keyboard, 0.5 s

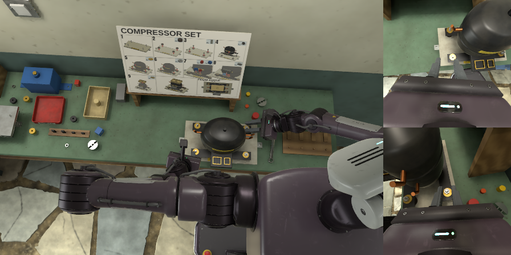R 229 1279 435, -74 67 13, 17 0 99, 21. L -14 1210 308, 13 82 56, 97 0 -23, 32. Base. Camera 1339, 0 95 32, 100 0 0

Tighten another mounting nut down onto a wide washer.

R> f2 q21
